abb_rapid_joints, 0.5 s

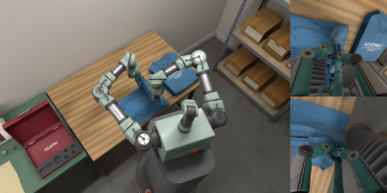R joints 109 8 -103 112 -109 101 64, 392 -5 1007, 6 -16 -99, -99 -10 -4, 14, tips 0 -17 143, -9 -5 140, -16 8 143. L joints 98 28 -89 86 -110 96 3, 572 88 1040, 9 -24 -97, 89 -41 18, 12, tips 0 -5 144, 15 -10 143, -15 -11 144. Torso joints 375. Base. Camera -367 371 2445, 47 -17 -87, -31 -95 2
T_ROB_R: MoveAbsJ [108.9,8.0,-103.0,111.8,-109.0,100.7,63.6], vmax, fine, tool0;
T_ROB_R: g_MoveTo 14.2;
T_ROB_R: Set_thumb [0.0,-17.5,143.5];
T_ROB_R: Set_index [-8.5,-5.4,140.3];
T_ROB_R: Set_middle [-15.9,8.1,143.4];
T_ROB_L: MoveAbsJ [97.6,28.2,-89.1,85.7,-109.7,96.0,3.2], vmax, fine, tool0;
T_ROB_L: g_MoveTo 12.0;
T_ROB_L: Set_thumb [0.0,-5.2,143.6];
T_ROB_L: Set_index [15.4,-9.7,143.4];
T_ROB_L: Set_middle [-15.0,-10.9,144.1];
Set_torso [375.0];
Set_base [0.0,0.0,0.0];

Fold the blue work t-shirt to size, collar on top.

T_ROB_R: MoveAbsJ [108.9,8.1,-103.0,112.0,-109.1,100.6,63.7], vmax, fine, tool0;
T_ROB_R: g_MoveTo 18.0;
T_ROB_R: Set_thumb [0.0,2.8,132.4];
T_ROB_R: Set_index [-30.2,-17.8,116.5];
T_ROB_R: Set_middle [11.4,-6.3,124.3];
T_ROB_L: MoveAbsJ [97.5,28.0,-89.1,85.5,-109.7,95.9,3.1], vmax, fine, tool0;
T_ROB_L: g_MoveTo 19.3;
T_ROB_L: Set_thumb [0.0,-26.3,126.8];
T_ROB_L: Set_index [-10.5,5.9,125.0];
T_ROB_L: Set_middle [12.3,7.2,123.3];
Set_base [-0.2,0.0,0.0];
